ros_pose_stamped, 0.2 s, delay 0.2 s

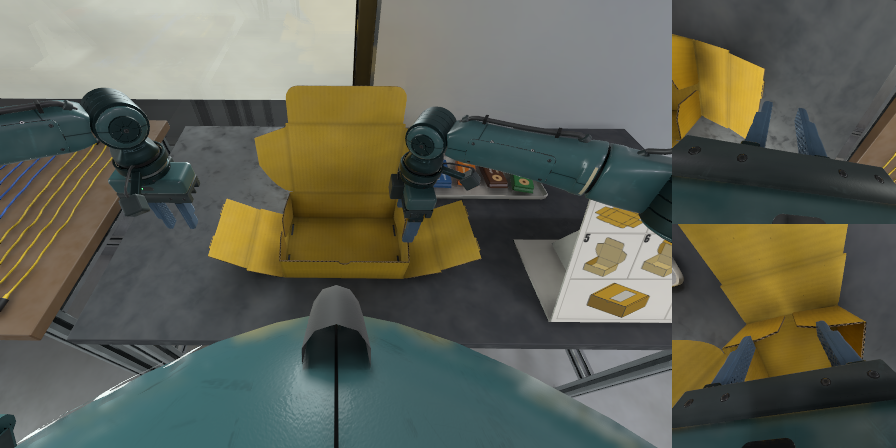R 494 -142 88, 3 0 -100, -100 1 -3, 79. L 449 284 137, 0 0 -100, 1 100 0, 30. Base. Head 0 52. Camera 103 0 563, 62 0 -78, 0 -100 0
right_pose: {position: {x: 0.4943, y: -0.1421, z: 0.0882}, orientation: {x: -0.704, y: 0.710, z: -0.010, w: 0.010}}
right_gripper: {position: 0.0794}
left_pose: {position: {x: 0.4494, y: 0.2843, z: 0.1373}, orientation: {x: 0.005, y: 1.000, z: 0.001, w: 0.002}}
left_gripper: {position: 0.0304}
base: {forward: 0.0000, left: 0.0000, turn_left: 0.000}
head: {pan: 0.001, tilt: 0.900}

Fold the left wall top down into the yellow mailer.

right_pose: {position: {x: 0.4939, y: -0.1429, z: 0.0786}, orientation: {x: -0.705, y: 0.709, z: -0.004, w: 0.002}}
right_gripper: {position: 0.0797}
left_pose: {position: {x: 0.4748, y: 0.2831, z: 0.1114}, orientation: {x: 0.005, y: 1.000, z: 0.001, w: 0.001}}
base: {forward: 0.0001, left: 0.0000, turn_left: 0.000}
head: {pan: 0.003, tilt: 0.898}
